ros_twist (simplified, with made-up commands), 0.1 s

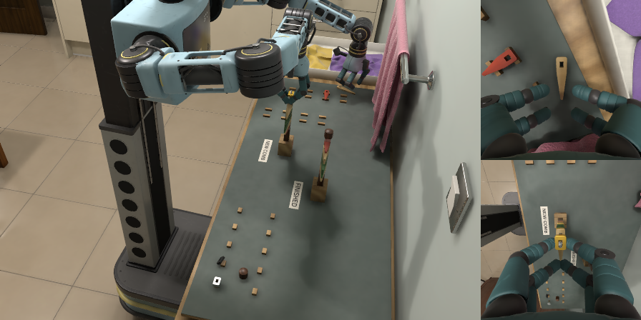R 364 55 228, 0 0 -100, 100 5 0, 10, tips 18 -13 131, 19 13 130, -19 5 128, -19 -7 128. L 518 470 37, 0 0 -100, 45 89 0, 26, tips 19 21 109, 19 -21 109, -19 -21 109, -19 22 109. Base. Camera 527 -1064 976, -20 73 -66, 96 27 2

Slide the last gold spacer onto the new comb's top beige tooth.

right_twist: {linear: {x: -0.004, y: -0.001, z: -0.045}, angular: {x: 0.00, y: 0.00, z: 0.00}}
right_gripper: {position: 0.000}
right_thumb: {thumb_x: 0.000, thumb_y: 0.000, thumb_z: 0.000}
right_index: {index_x: 0.000, index_y: 0.000, index_z: 0.000}
right_middle: {middle_x: 0.000, middle_y: 0.000, middle_z: 0.000}
right_ring: {ring_x: 0.000, ring_y: 0.000, ring_z: 0.000}
left_twist: {linear: {x: 0.000, y: -0.004, z: -0.034}, angular: {x: 0.00, y: 0.00, z: 0.00}}
left_gripper: {position: 0.022}
left_thumb: {thumb_x: 0.000, thumb_y: 0.000, thumb_z: 0.000}
left_index: {index_x: 0.000, index_y: 0.000, index_z: 0.000}
left_middle: {middle_x: 0.000, middle_y: 0.000, middle_z: 0.000}
left_ring: {ring_x: 0.000, ring_y: 0.000, ring_z: 0.000}
cmd_vel: {linear: {x: 0.000, y: 0.000}, angular: {z: 0.00}}
